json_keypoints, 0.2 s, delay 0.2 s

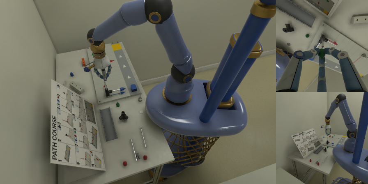R 464 -62 187, 0 0 -100, 35 -94 0, 14, tips 0 -15 147, 13 7 147, -13 7 146. Base. Camera 238 611 868, 4 -64 -77, -100 -5 -1
{"arm": {"points": [464.9, -62.2, 307.0, 458.5, -46.6, 187.0, 470.4, -78.4, 187.0], "thumb": [0.0, -15.4, 146.5], "index": [12.5, 6.9, 146.8], "middle": [-13.4, 7.2, 145.9]}, "base": [0.0, 0.0, 0.000]}

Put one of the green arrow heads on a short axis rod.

{"arm": {"points": [465.7, -64.3, 303.7, 464.6, -51.3, 184.0, 471.7, -70.3, 183.6], "thumb": [0.0, -2.6, 140.4], "index": [-3.7, -4.8, 136.7], "middle": [1.2, -0.5, 137.9]}, "base": [0.0, 0.1, 0.000]}
